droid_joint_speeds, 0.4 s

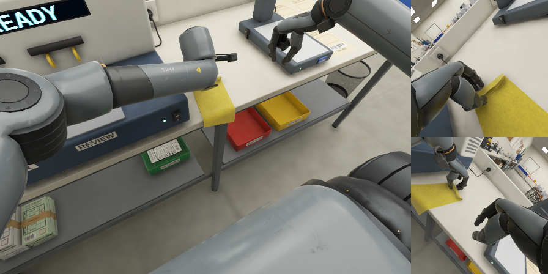R joints -25 78 35 118 87 -67 0, 469 -468 917, -1 0 -100, 97 26 -1, 4, tips 17 32 124, 25 61 125, 6 44 75, -13 40 67. L joints 97 -2 -98 60 62 -52 79, 602 -275 818, 4 -3 -100, -94 34 -5, 22, tips 17 -28 123, 25 -66 124, 6 -66 124, -13 -41 66. Torso joints 531. Head -28 56. Camera 113 -33 1274, 50 -26 -83, -47 -88 0

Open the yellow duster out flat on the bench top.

[0.00, 0.00, 0.00, 0.00, 0.00, 0.00, 0.00, 0.96, 0.000, 0.000, 0.000, 0.000, 0.000, 0.000, 0.000, 0.000, 0.000, 0.000, 0.000, 0.000, 0.00, -0.01, 0.01, -0.03, 0.04, -0.01, -0.04, 0.82, 0.000, -0.010, -0.001, 0.001, 0.006, -0.001, 0.000, 0.006, -0.001, 0.000, 0.000, 0.000, 0.000, 0.00, 0.00]
